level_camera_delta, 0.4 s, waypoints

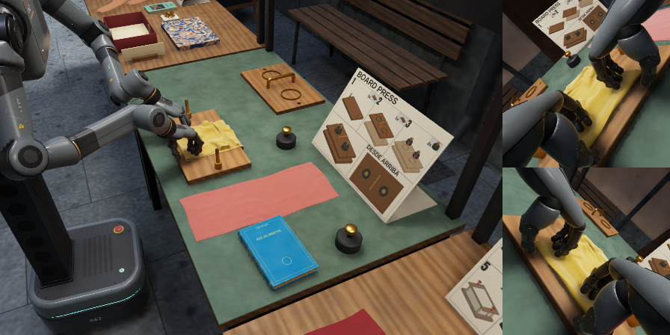R -228 856 1086, 1 100 1, 72 -1 69, 35, tips 17 21 124, 26 72 125, 6 72 125, -15 73 121. L -275 857 1200, 0 100 0, -100 0 -7, 35, tips 17 -21 124, 26 -73 125, 6 -72 124, -15 -73 121. Base. Camera 899, 0 65 76, 100 1 0

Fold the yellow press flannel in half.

R501502500500500500501t500500500i500500500m500500500r500500500 L500501501500500500501t500500500i500500500m500500500r500500500 B500500500
